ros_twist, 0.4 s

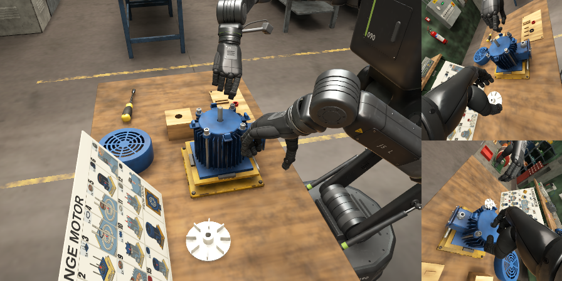R 520 10 231, 13 -2 -99, 18 98 0, 10, tips 17 29 106, 17 65 108, 6 43 74, -10 40 66, -21 39 59. L 497 289 243, 0 0 -100, -57 82 0, 59, tips 15 -10 125, 21 -84 126, 4 -84 125, -13 -85 122, -28 -87 109. Base. Camera 720 756 702, -15 -76 -64, -98 20 -1

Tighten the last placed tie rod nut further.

right_twist: {linear: {x: -0.010, y: -0.004, z: -0.087}, angular: {x: 0.00, y: -0.01, z: 0.10}}
right_gripper: {position: 0.010}
right_thumb: {thumb_x: 0.000, thumb_y: 0.000, thumb_z: 0.000}
right_index: {index_x: 0.000, index_y: 0.000, index_z: 0.000}
right_middle: {middle_x: 0.000, middle_y: 0.000, middle_z: 0.000}
right_ring: {ring_x: 0.000, ring_y: 0.000, ring_z: 0.000}
right_little: {little_x: 0.000, little_y: 0.000, little_z: 0.000}
left_twist: {linear: {x: 0.000, y: 0.000, z: 0.000}, angular: {x: 0.00, y: 0.00, z: 0.00}}
left_gripper: {position: 0.060}
left_thumb: {thumb_x: 0.000, thumb_y: 0.000, thumb_z: 0.000}
left_index: {index_x: 0.000, index_y: 0.000, index_z: 0.000}
left_middle: {middle_x: 0.000, middle_y: 0.000, middle_z: 0.000}
left_ring: {ring_x: 0.000, ring_y: 0.000, ring_z: 0.000}
left_little: {little_x: 0.000, little_y: 0.000, little_z: 0.000}
cmd_vel: {linear: {x: 0.000, y: 0.000}, angular: {z: 0.000}}
